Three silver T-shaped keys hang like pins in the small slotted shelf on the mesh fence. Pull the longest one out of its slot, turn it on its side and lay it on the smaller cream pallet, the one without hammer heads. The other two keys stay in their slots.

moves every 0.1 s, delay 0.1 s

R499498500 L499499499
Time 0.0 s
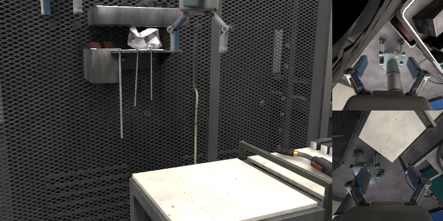C512 R516509442499600500590501457096e523435364 L431486490500600500590500456096e386459430

B495500500
B484500500
B475500500
R497496495 L496496496 B475500500
B485500500
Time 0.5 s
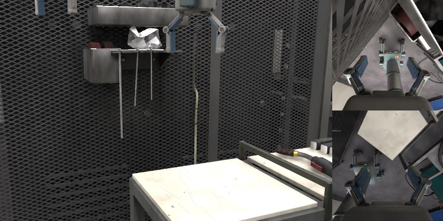C512 R512509433499600501590501457096e519435356 L427486482500600500590500456096e382459422

hold
L502502506
hold
hold
hold
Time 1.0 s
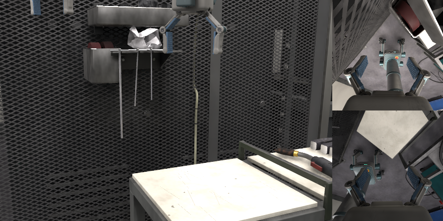C512 R512509433499600500590501457096e519435355 L427487482500600500590500456096e382459421

hold
hold
hold
hold
hold
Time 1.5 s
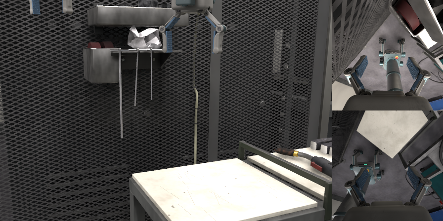C512 R512509433499600500590501457096e519435355 L427487482500600500590500456096e382459421

R499500499 L498501499
R499505499e497510500 L499506499e501506501
R498512500e497519500 L499512500e501514502
R498518499e497525500 L499517500e502520502
R499521499e496526500 L499521500e501521501
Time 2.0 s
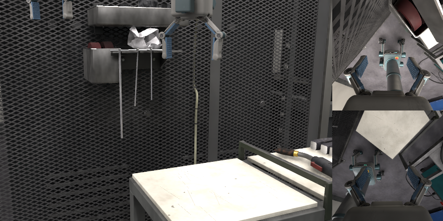C512 R511513433499600500590501457096e518439354 L427491481500600500590500456096e381462421

R499525499e495527501 L499525499e499521500
R499523500e496525501 L498524499e500521500
R499520500e498523501 L498521499e501520501
R499519499e498523501 L499519499e501520501
R498519499e498523501 L499520499e501520501
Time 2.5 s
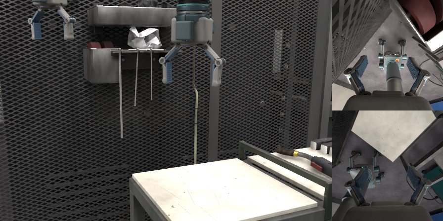C512 R512526433499600500590501457096e516453354 L427504481500600500590500456096e381473421

R498518499e499522501 L498518500e502520501
R499518500e499522501 L498518500e503520501
R499519499e499523501 L499519499e503520500
R499519499e498523501 L499520499e503520500
R499518499e499523501 L499519499e504519500
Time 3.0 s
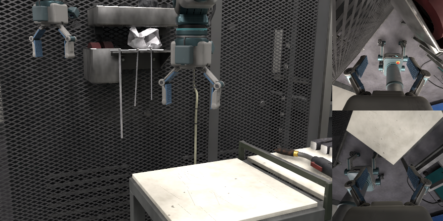C512 R511538433499600500590501457096e515465354 L426515481500600500590500456096e382485420

R499518500e499523501 L499518499e504519500
R499518500e499522502 L499518500e504519500
R499519499e499523501 L499519500e504519500
R499518499e499523501 L499519499e505520499
R499516500e499523501 L499517500e505520500
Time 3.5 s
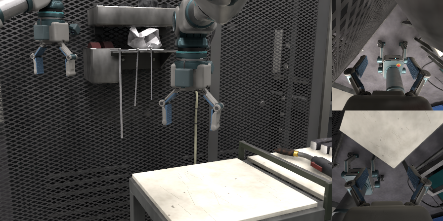C512 R511549432499600500590501457096e515477353 L426526481500600500590500456096e383496419

R499513500e500522501 L499513500e505519501
R499507500e500516501 L499507500e505513502
Re499508501
hold
L499499499
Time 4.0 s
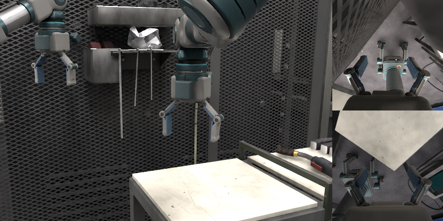C512 R512554433499600501590501457096e515487353 L427531481500600500590500456096e385504419

hold
hold
R495497504503499499485
R490495507507497498470
R485493510511496497500
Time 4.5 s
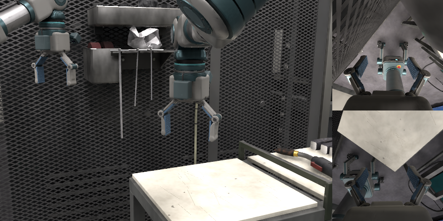C512 R510553434500600504591502458093e515487353 L427531481500600500590500456096e385504419

R481491513514495497465
R478490515515494497500
R477490515516493497486
R476490516517493496500
R477490516517493496500
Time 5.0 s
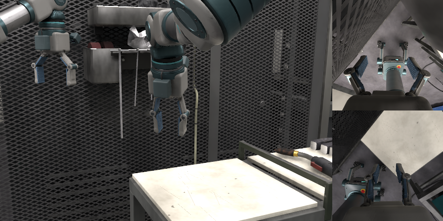C512 R500549441504595530595506469037e513488347 L427532481500600500590500456096e385504419

R476489516516493497500
R476489516517493497500
R476489516517493496500
R476489515517493496500
R476489515517494497500
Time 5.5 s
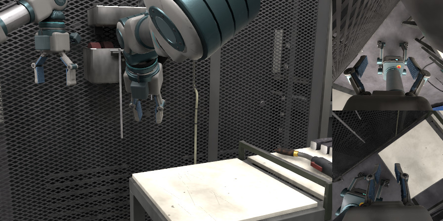C512 R487544451504581559598506484037e508492342 L427532481500600500590500456096e385504419

R476489515517494497500
R476489516517493496500
R477489515517493496500
R478490513515494497500
R480491512513495497500
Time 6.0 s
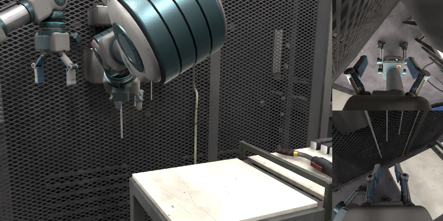C512 R475538459500559581600503497037e499498339 L427532481500600500590500456096e385504419

R485492510511496497500
R490495505507497498500
R494497502504498499500
hold
hold
